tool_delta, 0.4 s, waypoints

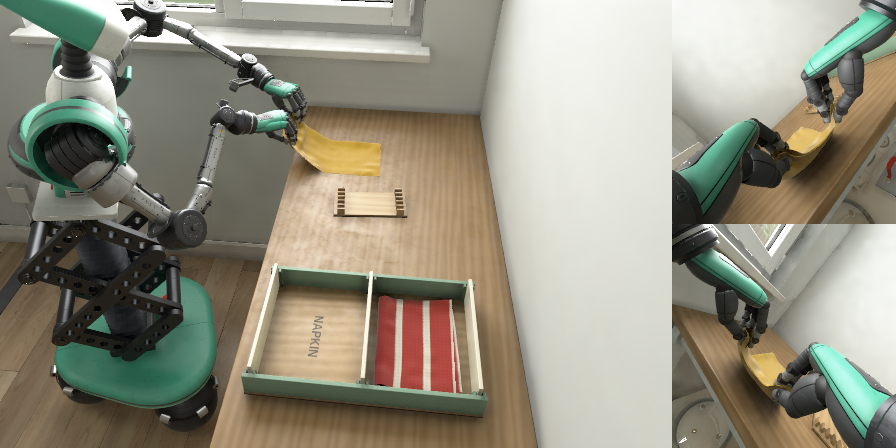R -133 875 1382, 45 87 21, 78 -50 37, 0, tips 17 34 124, 22 49 125, 5 46 125, -13 47 122, -27 49 110. L -119 877 1491, 43 86 -27, -73 50 46, 0, tips 17 -48 121, 22 -58 126, 4 -55 125, -13 -50 122, -28 -52 109. Base. Camera 975, 0 66 75, 100 0 0

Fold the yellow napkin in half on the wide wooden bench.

R500527456504500500500t505540479i496477488m500489494r500500500l500500500 L501474454496500500500t503473483i498523489m500511495r500500500l500500500 B500500500
